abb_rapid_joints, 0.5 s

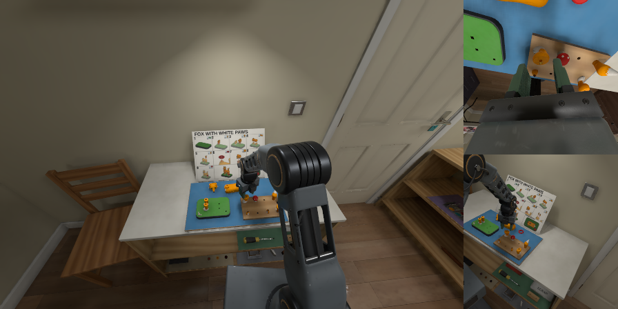R joints -16 33 106 0 40 -17, 489 126 108, 0 0 -100, 55 -84 0, 42. Torso joints 505. Base. Camera 24 172 761, 75 4 -66, 6 -100 0
MoveAbsJ [-16.2,33.5,106.5,0.4,40.0,-17.4], vmax, fine, tool0;
g_MoveTo 42.2;
Set_torso [505.0];
Set_base [0.0,0.0,0.0];

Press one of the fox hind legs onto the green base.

MoveAbsJ [-16.3,34.8,106.4,0.0,38.7,-16.9], vmax, fine, tool0;
Set_base [0.2,0.0,0.0];
